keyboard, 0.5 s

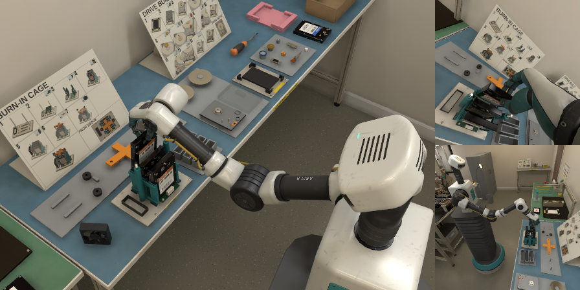R -212 1044 984, -2 100 4, -80 -4 59, 14, tips 15 31 124, 24 60 125, 6 61 125, -10 43 56, -22 42 51. Base. Camera 2154, 1 74 67, 100 -1 0

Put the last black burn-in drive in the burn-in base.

> a13 f2 w9 k4 l5 x14
